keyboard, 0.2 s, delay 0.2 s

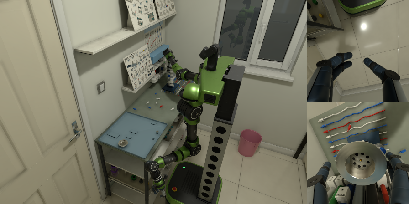R 210 956 2103, 12 99 10, -59 15 -80, 126, tips 0 -74 145, 12 73 146, -12 74 146. L 38 1305 805, 0 100 0, 69 0 -73, 26, tips 0 22 146, 12 -21 146, -12 -21 146. Base. Camera 1980, 0 56 83, 100 0 0

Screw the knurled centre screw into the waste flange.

R> a2 r18 k2 j3 L> x1
